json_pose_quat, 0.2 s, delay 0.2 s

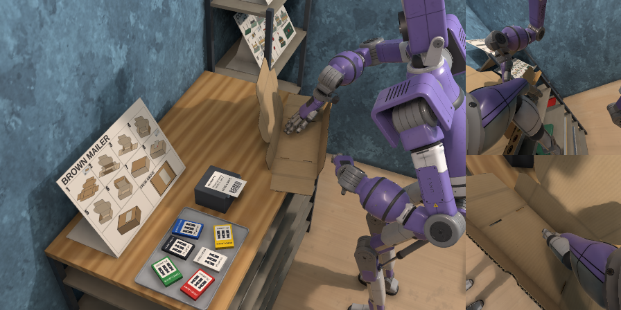R 392 -58 845, -30 -12 -95, 87 38 -32, 30, tips 55 104 74, 27 144 97, 4 153 102, -18 145 97. L 234 116 820, 14 -29 -95, -37 87 -32, 96, tips 15 12 123, 21 -106 124, 4 -106 126, -13 -107 121. Base. Camera 67 1389 2067, 30 -66 -68, -91 -41 0
{"right": {"position": [0.392, -0.058, 0.845], "rotation": [0.095, -0.539, -0.826, 0.133], "gripper": 0.030, "thumb": [0.055, 0.104, 0.074], "index": [0.027, 0.144, 0.097], "middle": [0.004, 0.153, 0.102], "ring": [-0.018, 0.145, 0.097]}, "left": {"position": [0.234, 0.116, 0.820], "rotation": [0.039, -0.200, 0.966, -0.157], "gripper": 0.096, "thumb": [0.015, 0.012, 0.123], "index": [0.021, -0.106, 0.124], "middle": [0.004, -0.106, 0.126], "ring": [-0.013, -0.107, 0.121]}, "base": [0.000, 0.000, 0.000]}

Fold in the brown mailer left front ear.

{"right": {"position": [0.384, -0.062, 0.833], "rotation": [0.125, -0.532, -0.819, 0.174], "gripper": 0.015, "index": [0.026, 0.144, 0.097], "middle": [0.006, 0.128, 0.123], "ring": [-0.018, 0.146, 0.097]}, "left": {"position": [0.240, 0.149, 0.828], "rotation": [0.032, -0.129, 0.986, -0.104], "ring": [-0.012, -0.107, 0.122]}}
